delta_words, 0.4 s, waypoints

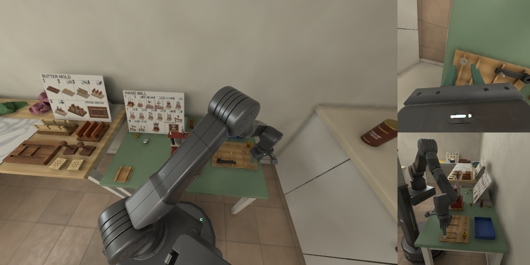R 333 708 373, 0 100 0, -96 -1 -27, 33. Base. Head -61 50. Camera 775, 0 77 64, 100 0 0

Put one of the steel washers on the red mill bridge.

R right 2 down 40 tipaway 0 B500500500
